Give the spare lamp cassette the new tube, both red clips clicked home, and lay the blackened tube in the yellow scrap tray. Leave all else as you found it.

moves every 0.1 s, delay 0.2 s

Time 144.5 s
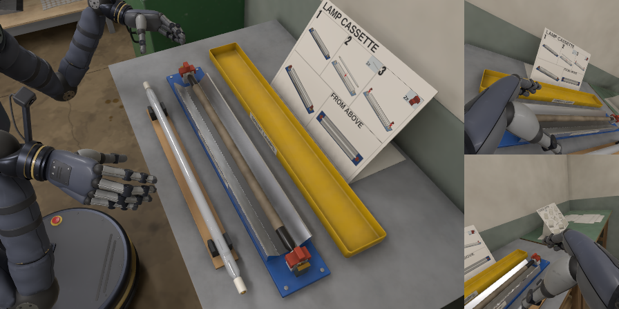C553 R455631343574557536562466429096t515488623i521606624m504606625r487607622l472604602e399683305 L451651465544539419411503454096t515512623i521394624m504394625r487393622l472396602e361695471

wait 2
B501500498
B503500495
B504500492
B505500490
B506500488
B508500487
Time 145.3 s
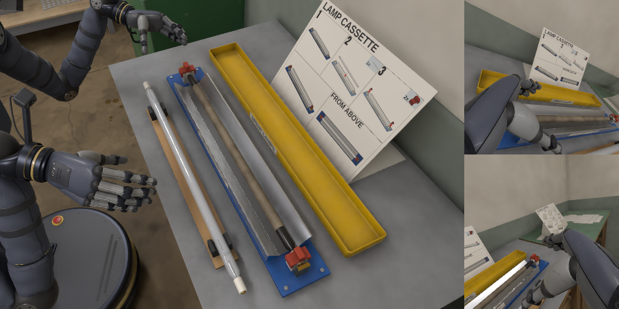C553 R455630342574557536561465429096t515488623i521606624m504606625r487607622l472604602e399683304 L452650464543539418411503455096t515512623i521394624m504394625r487393622l472396602e363695471

B509500485
B509500484
B509500483
B509500483
B509500483
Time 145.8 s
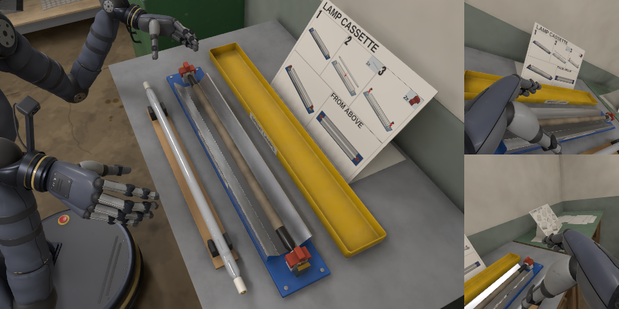C553 R458631335576557531557466425096t515488623i521606624m504606625r487607622l472604602e399683300 L462651457538539416409503460096t515512623i521394624m504394625r487393622l472396602e372695469

B509500483
B509500484
B509500485
B508500486
B507500487
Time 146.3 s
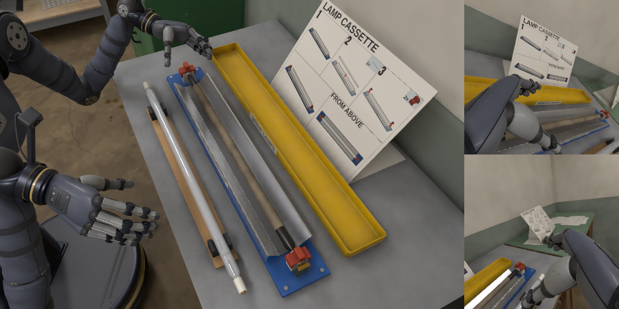C553 R460631326578557527552466422096t515488623i521606624m504606625r487607622l472604602e399683296 L471651448533539414406503465096t515512623i521394624m504394625r487393622l472396602e383695466

B506500489
B505500491
B504500494
B503500496
hold
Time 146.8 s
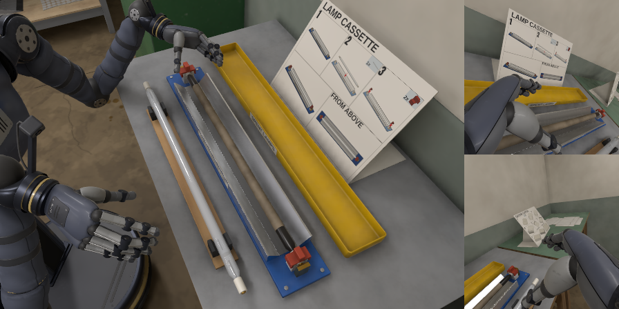C553 R461631320579557523548466420096t515488623i521606624m504606625r487607622l472604602e398683293 L478651441529539413405503470096t515512623i521394624m504394625r487393622l472396602e390695463

hold
hold
hold
hold
hold
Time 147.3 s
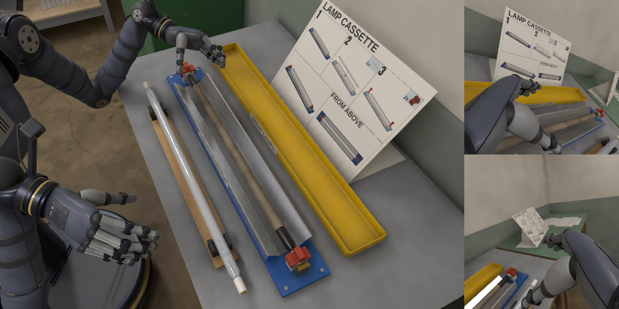C553 R461631319579557522548466419096t515488623i521606624m504606625r487607622l472604602e398683292 L479651440528539412405503470096t515512623i521394624m504394625r487393622l472396602e391695462

hold
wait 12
B500500506
B500500518
B500500533
R500500502 L499500502 B500500546
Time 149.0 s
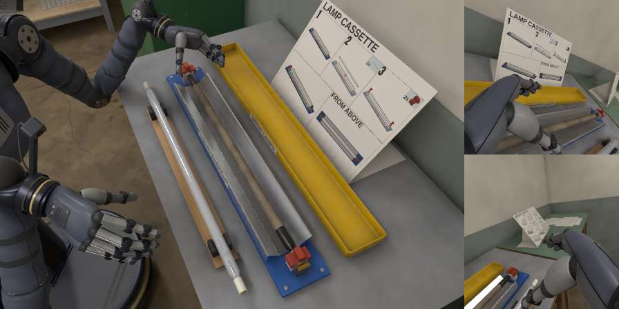C553 R462631321579557523549466420096t515488623i521606624m504606625r487607622l472604602e399683292 L478650442530539413405503469096t515512623i521394624m504394625r487393622l472396602e391695463

B500500557
L499500502 B500500566
R500499501 B500500571
B500500574
B500500575
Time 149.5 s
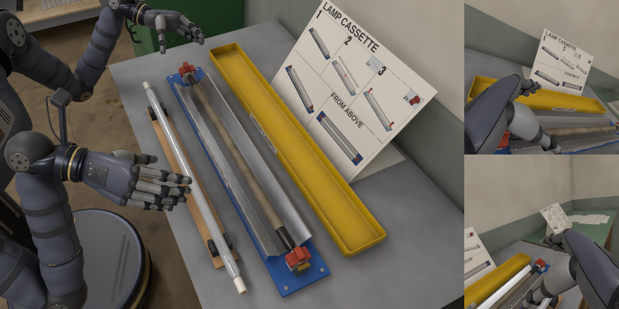C553 R471631346572557539564466431096t515488623i521606624m504606625r487607622l472604602e413683304 L462651468546539420413503451096t515512623i521394624m504394625r487393622l472396602e375695470

B500500572
B500500567
B500500559
B500500549
B500500537
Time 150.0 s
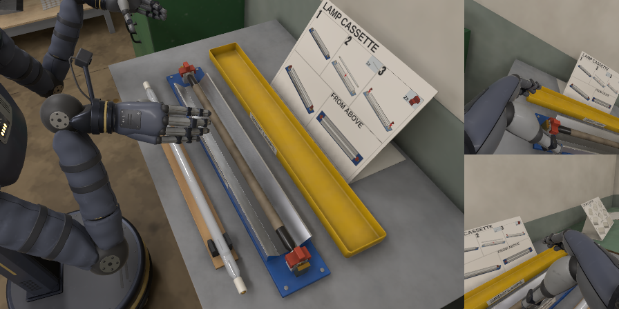C553 R474630381560557556580466450096t515488623i521606624m504606625r487607622l472604602e431683326 L434651496566539435429503430096t515512623i521394624m504394625r487393622l472396602e349695475

R500500498 L501500499 B500500523
L502500498 B500500509
R501501498
hold
hold
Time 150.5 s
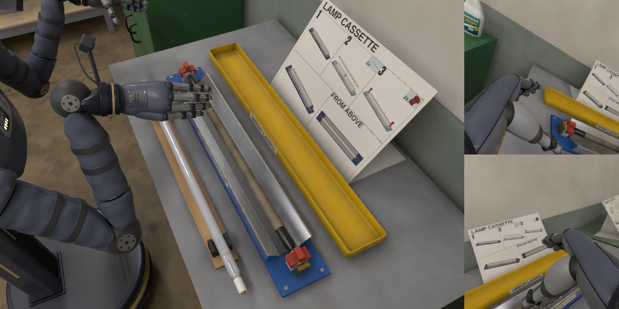C553 R473630393554557562584466459096t515488623i521606624m504606625r487607622l472604602e437683336 L422651504572539442436503423096t515512623i521394624m504394625r487393622l472396602e337695475

hold
hold
Li499500500m500507500r500502500
Li497500500m500533494r500520501l501508504
Li495500500m501556473r501552487l503537506
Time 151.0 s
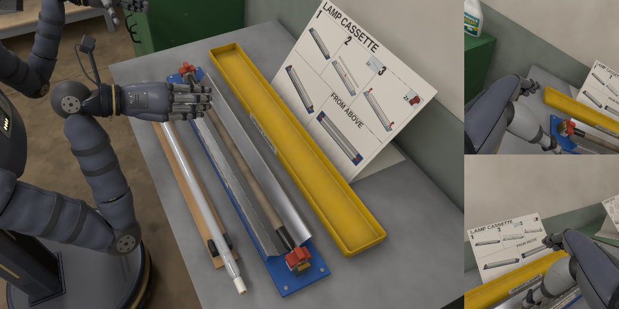C553 R474631393554557562584466458096t515488623i521606624m504606625r487607622l472604602e436683336 L423651504572539442436503423096t515512623i521394624m504394625r487393622l472396602e337695475

Li495500500m502552457r502563458l507561486
Lm502529460r502543447l506555457
Lm501508477r502515460l504527453
Lm501502491r501502486l501504471
Lm500500495r500500498l500499491
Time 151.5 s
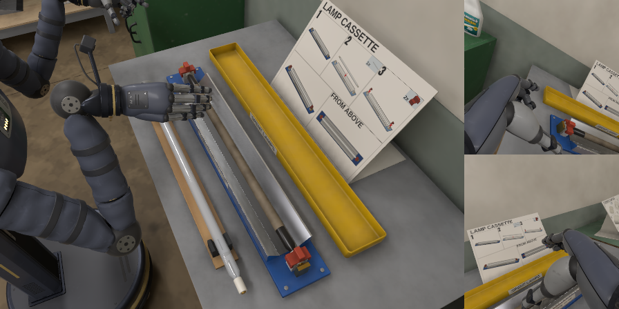C553 R474631393554557562584466458096t515488623i521606624m504606625r487607622l472604602e436683336 L423651504572539442436503423072t515512623i516395624m506455586r489459585l478457590e337695475

Lm500500496r500500497l501500497
hold
Ri498500500m500488501r500494501l500499500 Ll500500499
Ri496500500m500457488r500467498l502482507
Ri495500500m502441464r502438474l505451500
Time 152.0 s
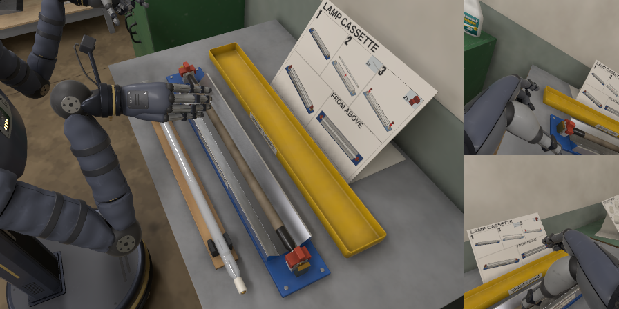C553 R474631393554557562584466458096t515488623i521606624m504606625r487607622l472604602e436683336 L423651504572539442436503423072t515512623i515395624m506456574r490460567l479461560e337695475

Rm502455454r502444453l507437475
Ri498500500m502479465r503468451l505455455
Rl503483458
Rm500498493r500499491l500499479
Rm500500495r501500498l501500496
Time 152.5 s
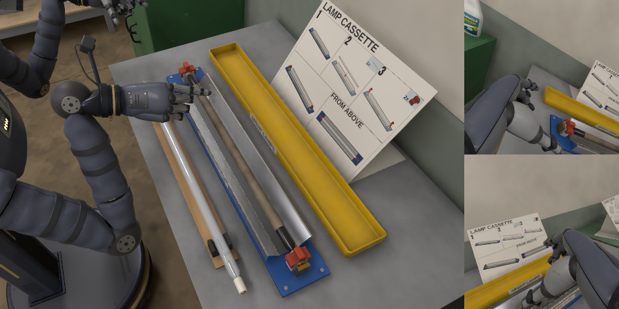C553 R474631393554557562584466458072t515488623i516604624m506544580r490540574l478538573e436683336 L423651504572539442436503423072t515512623i515395624m506456574r490460567l479461560e337695475

Rr501500498l501500498
Rr500500498
Rr500500498l500501498
R502501498499500500500r500500498 L501500499501500501500
R508504492496499501500 L503501496504500504500
R515507486492498501500r500501499 L505501493508501508500
